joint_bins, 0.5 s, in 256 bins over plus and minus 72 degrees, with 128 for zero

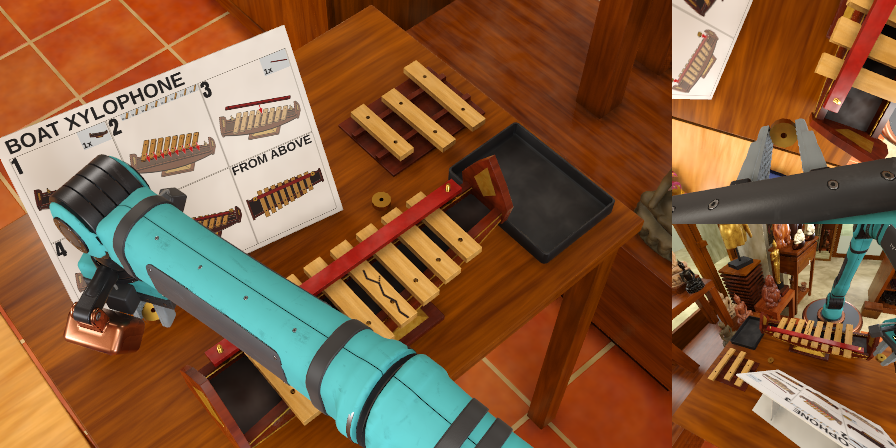R joints -21 15 81 -1 84 -111, 760 272 186, 0 -1 -100, -74 -67 0, 27. Camera 160 292 1140, 52 -24 -82, -49 -87 -5

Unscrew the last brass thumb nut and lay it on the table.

126 135 128 128 121 174 45
